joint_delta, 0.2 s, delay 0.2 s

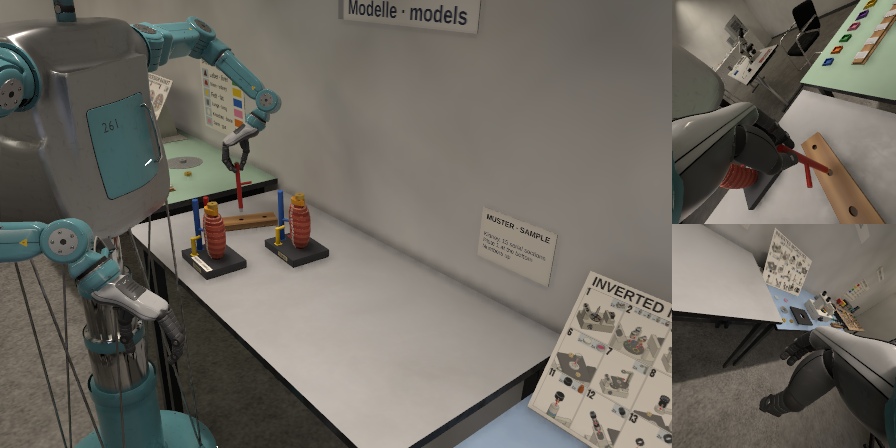R joints -17 58 -5 121 30 -53 36, 367 -370 176, 1 0 -100, 100 0 1, 65, tips 15 7 125, 21 87 126, 4 87 125. L joints 71 96 -107 102 -72 82 33, 148 494 195, 0 0 -100, 82 58 0, 6, tips 15 -36 124, 21 -57 125, 4 -57 126. Torso joints 489. Base. Camera 851 -1048 750, -22 89 -41, 97 25 0

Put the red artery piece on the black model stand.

R500500500500500500500499t500501500i500499500m500500500 L501482507497489512494494t501492498i500504499m500504499 B500500500
